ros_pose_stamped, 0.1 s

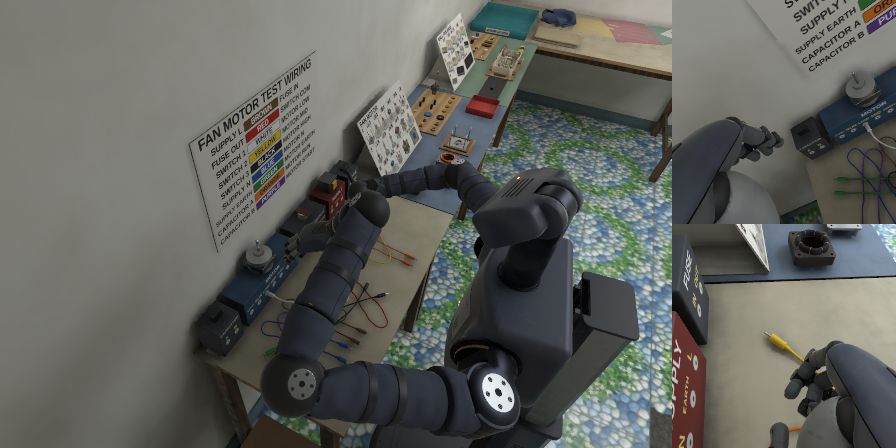R 541 -501 71, 47 -5 -88, -56 -79 -26, 13, tips 17 27 107, 17 67 108, 6 44 74, -10 40 66, -22 40 59. L 438 50 447, 0 0 -100, -100 0 0, 96, tips 15 12 123, 21 -106 124, 4 -106 125, -13 -107 122, -28 -104 102. Camera 187 613 1166, 25 -66 -70, -93 -37 1
right_pose: {position: {x: 0.5414, y: -0.5010, z: 0.0712}, orientation: {x: -0.916, y: 0.319, z: -0.238, w: 0.058}}
right_gripper: {position: 0.0129}
right_thumb: {thumb_x: 0.0173, thumb_y: 0.0273, thumb_z: 0.1065}
right_index: {index_x: 0.0172, index_y: 0.0668, index_z: 0.1080}
right_middle: {middle_x: 0.0064, middle_y: 0.0435, middle_z: 0.0744}
right_ring: {ring_x: -0.0100, ring_y: 0.0404, ring_z: 0.0662}
right_little: {little_x: -0.0216, little_y: 0.0395, little_z: 0.0590}
left_pose: {position: {x: 0.4380, y: 0.0505, z: 0.4466}, orientation: {x: 0.707, y: -0.707, z: 0.000, w: 0.000}}
left_gripper: {position: 0.0960}
left_thumb: {thumb_x: 0.0150, thumb_y: 0.0120, thumb_z: 0.1231}
left_index: {index_x: 0.0211, index_y: -0.1056, index_z: 0.1242}
left_middle: {middle_x: 0.0040, middle_y: -0.1062, middle_z: 0.1253}
left_ring: {ring_x: -0.0126, ring_y: -0.1069, ring_z: 0.1215}
left_little: {little_x: -0.0282, little_y: -0.1043, little_z: 0.1022}

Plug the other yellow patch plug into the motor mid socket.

right_pose: {position: {x: 0.5284, y: -0.5326, z: 0.0644}, orientation: {x: -0.900, y: 0.370, z: -0.231, w: 0.010}}
right_gripper: {position: 0.0128}
right_thumb: {thumb_x: 0.0171, thumb_y: 0.0269, thumb_z: 0.1063}
right_index: {index_x: 0.0169, index_y: 0.0672, index_z: 0.1081}
right_middle: {middle_x: 0.0063, middle_y: 0.0436, middle_z: 0.0746}
right_ring: {ring_x: -0.0099, ring_y: 0.0404, ring_z: 0.0663}
right_little: {little_x: -0.0212, little_y: 0.0396, little_z: 0.0585}
left_pose: {position: {x: 0.4381, y: 0.0505, z: 0.4466}, orientation: {x: 0.707, y: -0.707, z: 0.000, w: 0.000}}
